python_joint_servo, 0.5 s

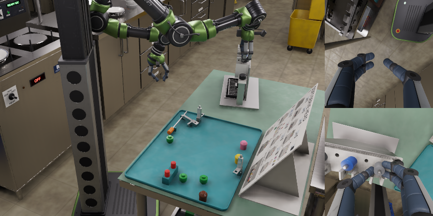R joints -18 35 68 37 -93 108, 636 24 1115, 1 -4 -100, 10 -99 4, 13, tips 0 -17 144, 12 15 146, -12 12 145. L joints 2 -27 109 0 -110 0, 249 228 911, 19 1 -98, -98 -4 -19, 20, tips 0 19 145, 12 -18 147, -12 -18 147. Torso joints 841. Base. Camera 260 -1524 1772, 0 86 -51, 100 0 0
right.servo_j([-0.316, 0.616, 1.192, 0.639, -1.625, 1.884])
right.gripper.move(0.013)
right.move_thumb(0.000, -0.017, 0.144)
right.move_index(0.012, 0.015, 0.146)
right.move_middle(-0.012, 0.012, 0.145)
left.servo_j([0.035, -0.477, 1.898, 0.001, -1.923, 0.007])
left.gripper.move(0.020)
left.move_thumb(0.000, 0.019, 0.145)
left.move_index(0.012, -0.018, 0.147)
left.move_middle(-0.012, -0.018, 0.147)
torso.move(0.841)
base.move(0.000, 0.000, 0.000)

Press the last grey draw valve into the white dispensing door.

right.servo_j([-0.318, 0.618, 1.188, 0.630, -1.625, 1.885])
right.gripper.move(0.020)
right.move_thumb(0.000, -0.021, 0.144)
right.move_index(0.012, 0.019, 0.146)
right.move_middle(-0.012, 0.016, 0.146)
left.servo_j([0.034, -0.477, 1.898, 0.001, -1.923, 0.007])
left.gripper.move(0.021)
